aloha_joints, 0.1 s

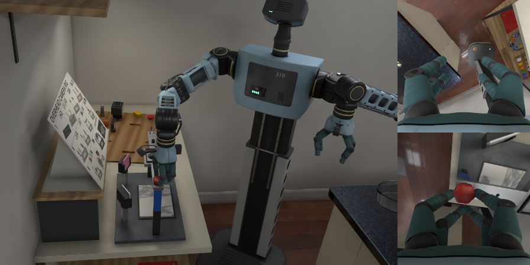R joints 71 19 -60 56 -118 98 -17, 603 -171 253, -1 0 -100, -68 -74 0, 30, tips 18 -22 130, 19 24 131, -19 7 131, -19 -3 131. L joints 82 79 -61 127 -78 107 -41, 362 301 399, 0 0 -100, 0 -100 0, 60, tips 19 38 131, 19 -38 131, -19 -37 131, -19 38 131. Torso joints 832. Base. Camera 1510 353 978, -81 -37 -46, -46 89 9
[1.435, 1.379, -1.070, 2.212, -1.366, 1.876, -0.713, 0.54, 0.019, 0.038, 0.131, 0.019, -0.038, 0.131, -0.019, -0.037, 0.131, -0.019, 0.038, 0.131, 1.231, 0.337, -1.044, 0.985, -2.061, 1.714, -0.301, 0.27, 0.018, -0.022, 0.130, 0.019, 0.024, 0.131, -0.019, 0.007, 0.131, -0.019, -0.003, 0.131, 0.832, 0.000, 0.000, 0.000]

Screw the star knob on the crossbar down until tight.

[1.439, 1.377, -1.067, 2.211, -1.362, 1.881, -0.712, 0.54, 0.019, 0.039, 0.131, 0.019, -0.037, 0.131, -0.019, -0.038, 0.131, -0.019, 0.038, 0.131, 1.226, 0.315, -1.012, 0.968, -2.099, 1.724, -0.092, 0.14, 0.018, -0.004, 0.124, 0.019, -0.004, 0.119, -0.019, -0.020, 0.114, -0.019, 0.025, 0.112, 0.830, 0.000, 0.000, 0.000]
